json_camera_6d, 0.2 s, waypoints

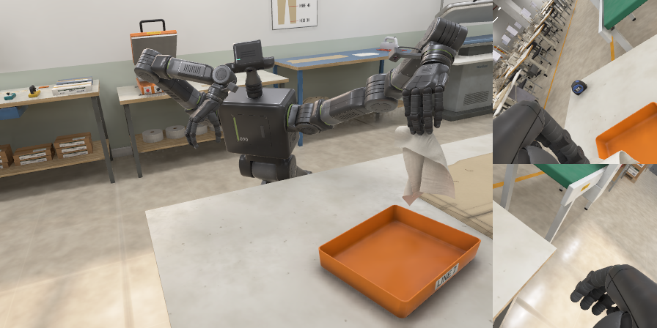R -133 -75 1217, 13 95 29, -89 24 -39, 65, tips 15 7 125, 21 87 125, 4 86 125, -13 87 122, -27 89 109. L 363 -75 778, 5 98 17, 71 -15 69, 0, tips 14 -32 123, 20 -44 124, 6 -46 125, -13 -47 122, -27 -49 110. Camera 1407, -6 -92 -39
{"right": {"position": [-0.133, -0.075, 1.217], "rotation": [0.442, 0.205, -0.873, -0.887, 0.242, -0.392], "gripper": 0.065, "thumb": [0.015, 0.007, 0.125], "index": [0.021, 0.087, 0.125], "middle": [0.004, 0.086, 0.125], "ring": [-0.013, 0.087, 0.122], "little": [-0.027, 0.089, 0.109]}, "left": {"position": [0.363, -0.075, 0.778], "rotation": [-0.705, -0.087, 0.704, 0.708, -0.151, 0.690], "gripper": 0.000, "thumb": [0.014, -0.032, 0.123], "index": [0.020, -0.044, 0.124], "middle": [0.006, -0.046, 0.125], "ring": [-0.013, -0.047, 0.122], "little": [-0.027, -0.049, 0.110]}}

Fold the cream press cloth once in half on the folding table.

{"right": {"position": [-0.141, -0.068, 1.201], "rotation": [0.454, 0.057, -0.889, -0.860, 0.288, -0.421], "gripper": 0.065, "thumb": [0.015, 0.008, 0.125], "index": [0.021, 0.087, 0.125], "middle": [0.004, 0.086, 0.125], "ring": [-0.013, 0.087, 0.122], "little": [-0.027, 0.089, 0.109]}, "left": {"position": [0.329, -0.095, 0.778], "rotation": [-0.716, -0.158, 0.680, 0.699, -0.162, 0.697], "gripper": 0.000, "thumb": [0.018, -0.058, 0.112], "index": [0.019, -0.031, 0.117], "middle": [0.005, -0.038, 0.121], "ring": [-0.013, -0.047, 0.122], "little": [-0.027, -0.049, 0.109]}}
